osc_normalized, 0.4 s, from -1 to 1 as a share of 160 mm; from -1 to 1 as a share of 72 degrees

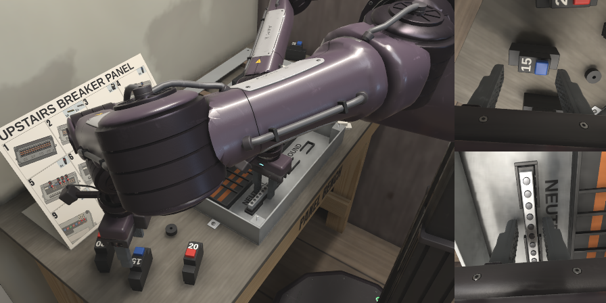R 295 34 851, 0 0 -100, 98 -18 0, 28. L 444 354 928, 0 0 -100, 32 -95 0, 60. Base. Camera 66 693 1572, 34 -68 -65, -90 -44 -1

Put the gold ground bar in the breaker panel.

[-0.015, -0.053, 0.213, 0.000, 0.000, 0.000, 0.49, 0.000, 0.000, 0.000, 0.000, 0.000, 0.000, -0.09, 0.000, 0.000, 0.000]
